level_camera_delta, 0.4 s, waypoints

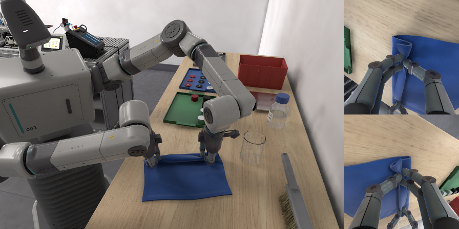R -55 572 607, 17 92 35, -10 -34 94, 0, tips 0 -8 146, 12 7 148, -12 0 146. L 118 569 621, -4 94 33, 10 33 -94, 0, tips 0 11 144, 12 -4 147, -12 -3 146. Camera 602, 0 55 84, 100 0 0

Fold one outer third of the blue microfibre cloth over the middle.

R499498488470500497540t500477499i500522498m500528501 L503501490470500496542t500519501i500475500m500474501
